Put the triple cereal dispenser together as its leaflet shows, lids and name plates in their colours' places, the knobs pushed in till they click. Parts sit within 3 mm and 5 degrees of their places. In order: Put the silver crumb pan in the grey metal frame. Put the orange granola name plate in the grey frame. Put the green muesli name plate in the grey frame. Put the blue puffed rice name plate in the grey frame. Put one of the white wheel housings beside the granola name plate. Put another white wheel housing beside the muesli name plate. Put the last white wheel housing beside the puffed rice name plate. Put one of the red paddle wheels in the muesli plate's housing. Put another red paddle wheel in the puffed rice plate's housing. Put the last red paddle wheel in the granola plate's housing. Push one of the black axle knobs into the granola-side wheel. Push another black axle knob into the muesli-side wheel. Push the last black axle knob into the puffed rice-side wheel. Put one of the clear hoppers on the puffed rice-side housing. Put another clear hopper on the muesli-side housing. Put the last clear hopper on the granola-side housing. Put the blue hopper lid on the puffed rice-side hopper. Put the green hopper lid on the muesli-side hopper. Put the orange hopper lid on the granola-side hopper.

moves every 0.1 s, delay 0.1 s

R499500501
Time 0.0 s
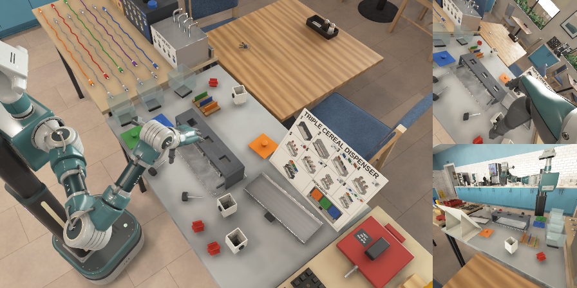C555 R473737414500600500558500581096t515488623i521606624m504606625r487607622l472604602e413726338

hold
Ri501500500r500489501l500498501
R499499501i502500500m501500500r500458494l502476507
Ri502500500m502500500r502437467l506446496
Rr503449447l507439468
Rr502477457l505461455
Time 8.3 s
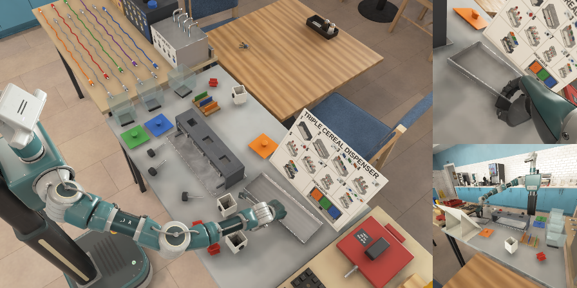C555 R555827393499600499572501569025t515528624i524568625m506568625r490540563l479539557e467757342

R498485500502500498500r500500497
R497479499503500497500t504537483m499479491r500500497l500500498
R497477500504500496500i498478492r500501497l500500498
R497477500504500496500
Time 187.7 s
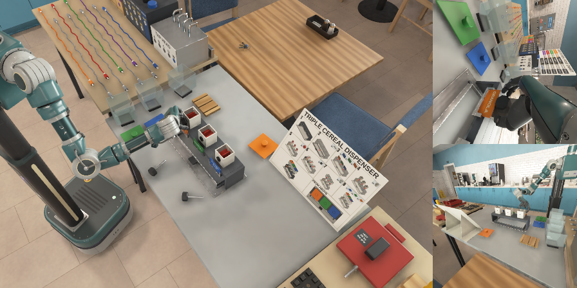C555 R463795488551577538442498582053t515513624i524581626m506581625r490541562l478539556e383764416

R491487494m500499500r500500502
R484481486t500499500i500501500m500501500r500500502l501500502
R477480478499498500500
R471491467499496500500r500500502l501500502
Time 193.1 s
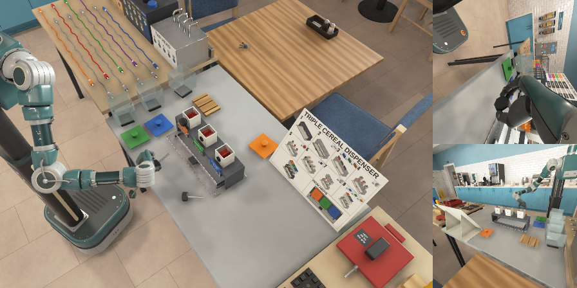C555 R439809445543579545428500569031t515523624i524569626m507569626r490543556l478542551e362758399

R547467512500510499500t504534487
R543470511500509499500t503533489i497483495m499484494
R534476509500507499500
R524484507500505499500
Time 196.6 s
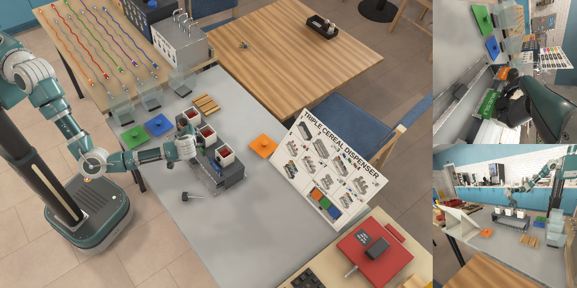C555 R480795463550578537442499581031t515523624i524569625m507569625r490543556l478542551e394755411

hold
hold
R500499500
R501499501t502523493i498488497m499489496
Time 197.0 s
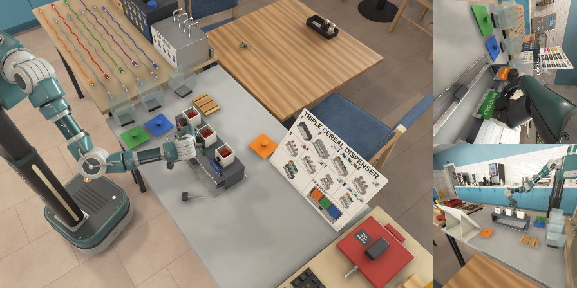C555 R480795463551578537442499581031t515523624i524569625m506569625r490543556l478542551e393755411

R501499502t501508499i499496499m500496499
Rt500499500i500501500m500501500
Rt500499500m500501500
Rt500499500i500502500m500502500
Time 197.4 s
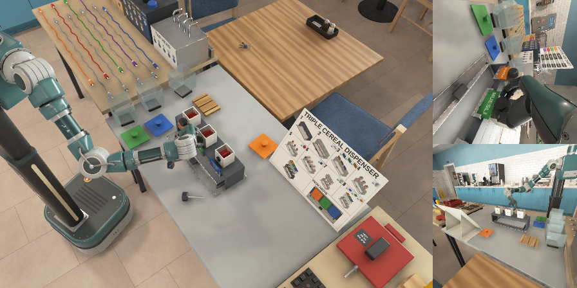C555 R480795463550578537442499581035t515520624i524570626m506571625r490543556l478542551e394755411

Rt500498500i500502500m500502500
Rt500495500i500506500m500506500r500499501l500499501
R499499500t500492500i500509500m500509500r500497503
Rt500494500r500498506l501498505
Rl501499503
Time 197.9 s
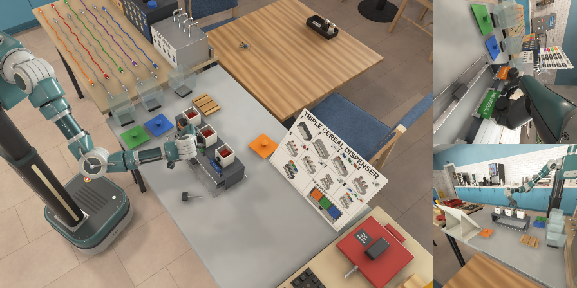C555 R480795463550578537442499581049t515514625i524578626m506578625r490540558l478541552e394755411

Rr500500503l501499506
Rr500500502l500499504
R498498500t500501500r500500502l500499504
R493491496r500500502
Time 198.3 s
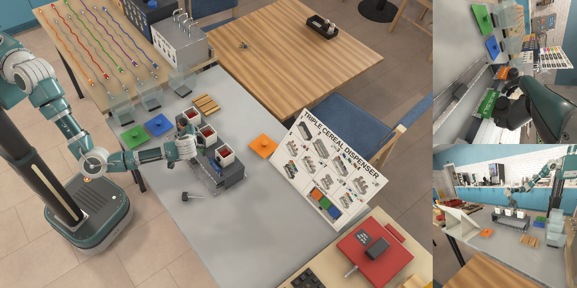C555 R480795463550578537442499581053t515512624i524580626m506580625r490540563l479539558e394755411

R488481493t500499500i500501500m500501500r500500502
R486469491499502500500t500499500r500500502
R488463492499505501500
R491471493498513504500
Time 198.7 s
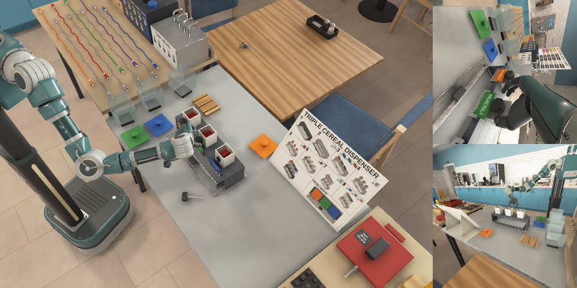C555 R477786460551578535443500582054t515512624i524581626m506581625r490540565l479539559e390753406

R494486493498521506500
R495498492497527508500
R495502491497529508500
R495503491498530508500
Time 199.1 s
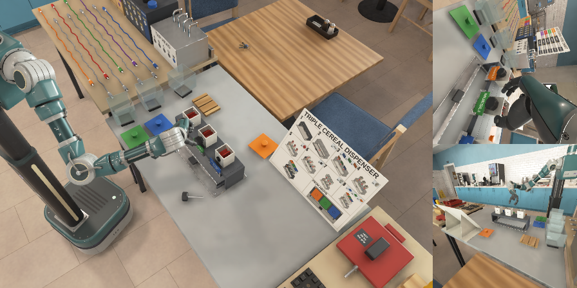C555 R475781456551584517469499595054t515512624i524581626m506581625r490540566l479539559e384755403

R495504491499530508500
R496505491500530509500
R497506491501530509500
R497507491502531508500
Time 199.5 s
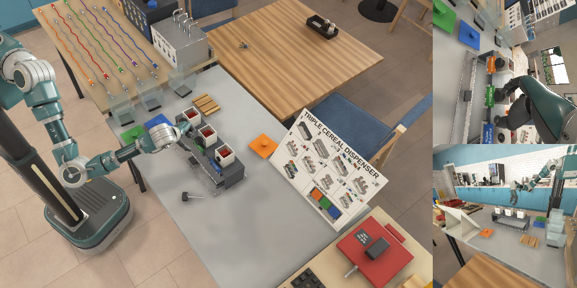C555 R473783451543590496510500599054t515512624i524581626m506581625r490540566l479539559e378757403

R497507490503531508500
R496507490503530508500
R497507489504530508500
R497507489505530507500e494514517
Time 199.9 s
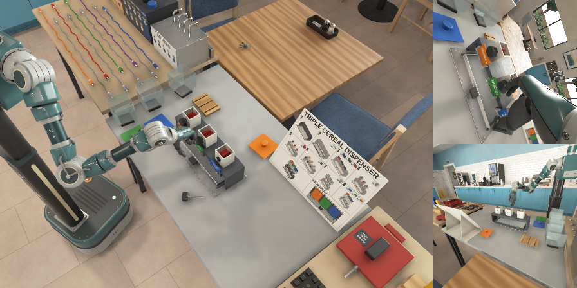C555 R472786447530594485546500589054t515512624i524581626m506581625r490540566l479539559e375760405

R497507488506531507500
R497507488506531506500
R497507488507531505500
R497507487508531504500
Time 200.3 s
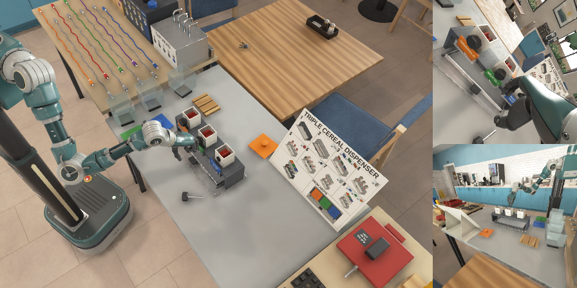C555 R470790442511598483582500558054t515512624i524581626m506581625r490540566l479539559e371768414

R497507487508531503500
R497507486508531503500
R496508486508531502500
R496508485508531501500
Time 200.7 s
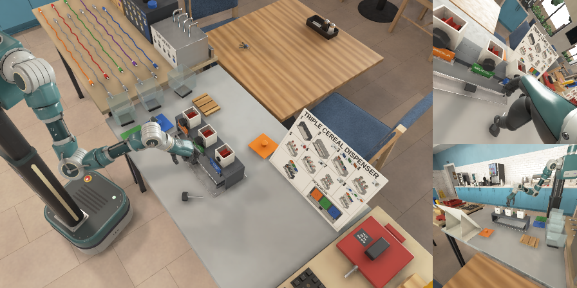C555 R469793437502600491597500524054t515512624i524581626m506581625r490540566l479539559e369772421

R495508486509531500500
R495507486509531499500
R494508486508531498500
R494508486508531497500
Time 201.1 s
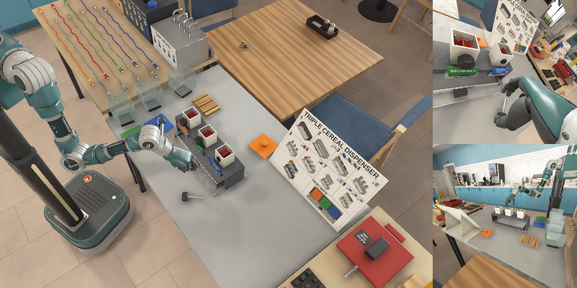C555 R467796431501600505597501475054t515512624i524581626m506581625r490540566l479539559e366777434

R494508486507531496500
R494508486507530495500
R494508486506530494500
R494509486506531494500
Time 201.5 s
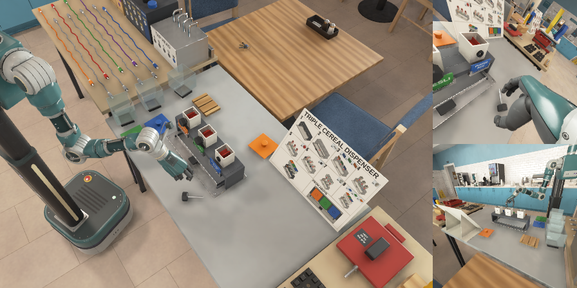C555 R466799426509599513581501442054t515512624i524581626m506581625r490540566l479539559e364780444

R493509487505531493500
R493510487505531493500
R493511488504530492500
R493512488503529492500
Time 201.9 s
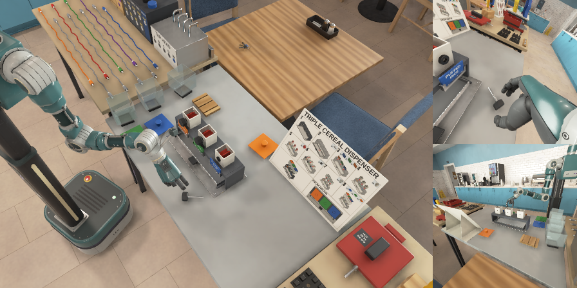C555 R464804420525596514545501411054t515512624i524581626m506581625r490540566l479539559e363781461

R493513489501528492500
R494512490501525493500
R496513493500521494500
R497512494500515496500
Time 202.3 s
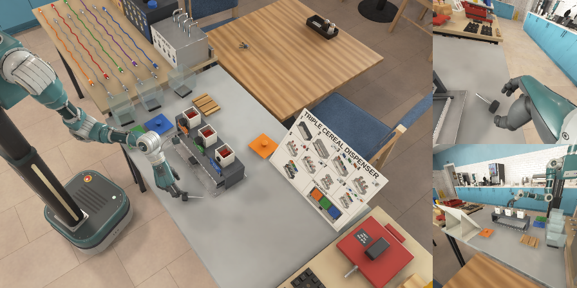C555 R462809416539592505510501400054t515512624i524581626m506581625r490540566l479539559e365779471

R497512497500510497500
R497510497
R498508499
hold
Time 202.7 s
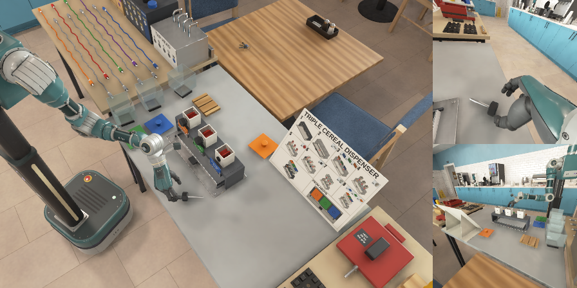C555 R462813414542591500498501400054t515512624i524581626m506581625r490540566l479539559e366779473

hold
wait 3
R500499500500501500500
hold
hold
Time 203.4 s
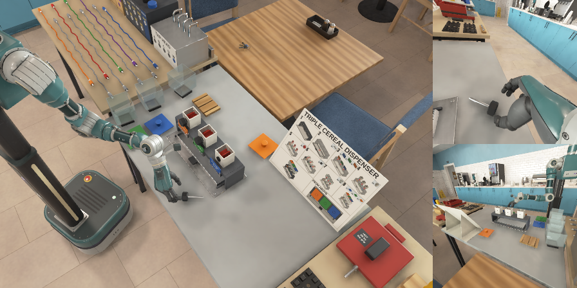C555 R462814414542591499497500400054t515512624i524581626m506581625r490540566l479539559e366779473

hold
R503509501
R507518501
R509523501
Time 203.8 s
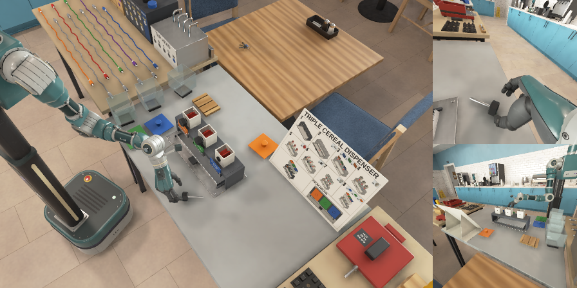C555 R463816414542591499497501400054t515512624i524581626m506581625r490540566l479539559e366779473

R509519500500501499500
R508517500
R506515499
R503509499
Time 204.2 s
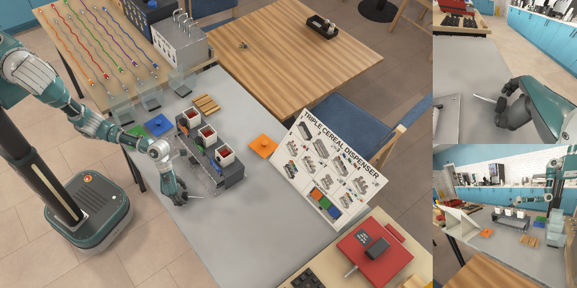C555 R467824414542591499496501400054t515512624i524581626m506581625r490540566l479539559e369778472

hold
hold
Rt500503500i500497500m500497500
Rt500509500i500491500m500491500
Rt500512500i500488500m500488500
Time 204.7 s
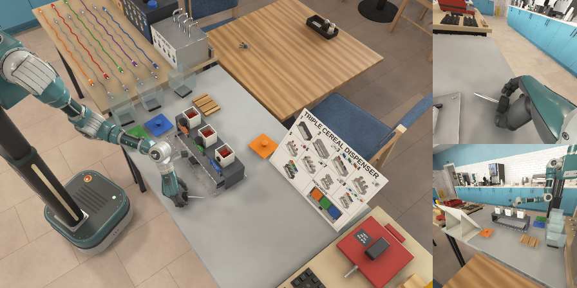C555 R468826414542591499496501400051t515514625i524579626m506580625r490540566l479539559e370778471

Rt500511500i500488500m500488500
Rt500504500i500494500m500495500
Rt501506499i499496499m500497499
Rt502524493i498490497m499490496r500501498l500501498
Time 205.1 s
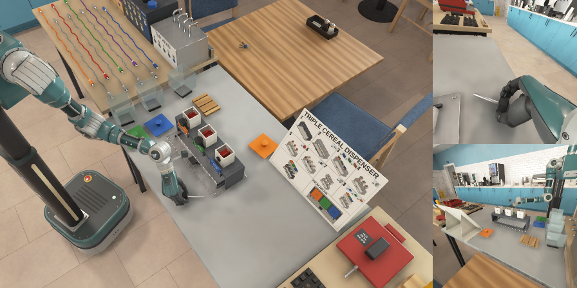C555 R468826414542591499496501400034t515521625i525569626m507570626r490540566l479539559e370778471

Rt504538485i497482494m499483492r500500497l501500497
R499498500t505541483i497480493m499481492l501501497
R499489500t505541482i497477492m499479491r500500497l501501498
R499479500r500500497l500500498e501500498
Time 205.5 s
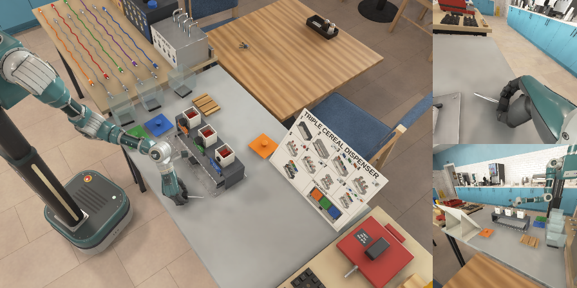C555 R468826414542591499496501400031t515524624i523570626m506569625r490540563l479540556e370778472

R499474500t504539483l500500498
R498476499t504537485i499478493m500481492r500500497l500500498
R499484499t503533487i499481494m500483493l500501498
R499493500t502530489i499483495m500484494r500501497l500501498
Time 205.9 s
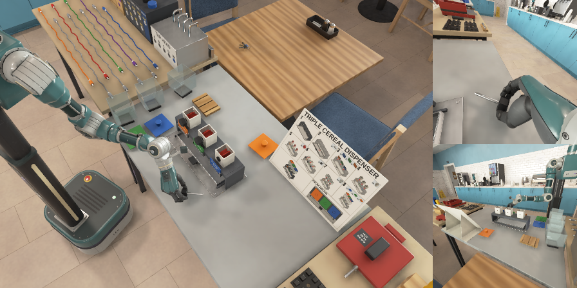C555 R467817414542591499496501400031t515524624i524569626m506569625r491540559l479540554e370778472

Rt502527491i498484496m500486495l500501498
Rt502525492i498486496m500487495r499501498l500501498
Rt503525493r499501499
R499495500500499500500t503526492
